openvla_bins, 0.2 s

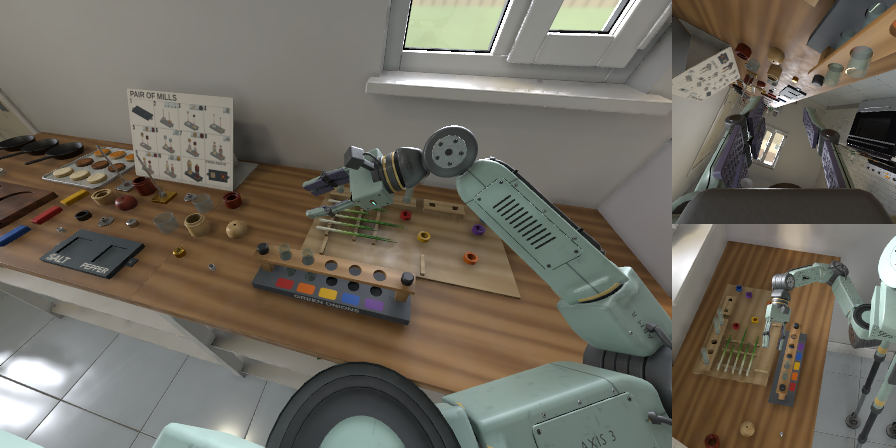R -39 -48 459, -84 22 50, 2 92 -38, 44. Base. Camera 500, 0 -71 -71

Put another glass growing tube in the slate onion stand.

131 117 140 165 128 86 94 128 128 128
